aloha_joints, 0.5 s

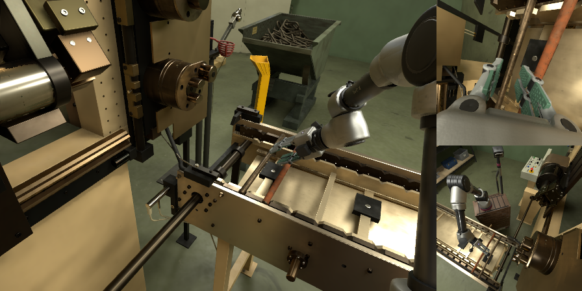R joints 20 27 106 71 37 -27, 862 -172 968, 62 39 -69, -48 -50 -72, 36. Camera 197 264 1486, 79 -26 -55, -27 -96 6
[0.347, 0.465, 1.849, 1.235, 0.654, -0.475, 0.32]

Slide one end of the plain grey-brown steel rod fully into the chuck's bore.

[0.317, 0.537, 1.821, 1.318, 0.605, -0.534, 0.32]
